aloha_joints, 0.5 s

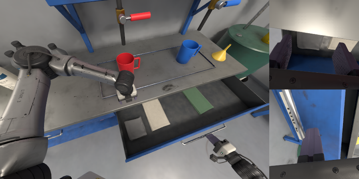R joints -10 81 -33 107 19 12 -50, 412 -418 801, 70 53 -47, 37 29 88, 0. L joints 97 39 -105 122 89 -78 120, 419 136 955, 0 -1 -100, 61 -80 0, 76. Torso joints 307. Base. Head 20 59. Camera 223 23 1440, 48 17 -86, 33 -94 0
[1.687, 0.688, -1.825, 2.138, 1.554, -1.365, 2.091, 0.81, -0.168, 1.420, -0.580, 1.869, 0.339, 0.211, -0.875, 0.00, 0.307, 0.000, 0.000, 0.000, 0.341, 1.038]

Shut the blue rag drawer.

[1.694, 0.687, -1.835, 2.136, 1.552, -1.360, 2.090, 0.81, -0.008, 1.390, -0.711, 1.862, 0.246, 0.172, -0.779, 0.00, 0.308, 0.000, 0.000, 0.000, 0.340, 1.038]
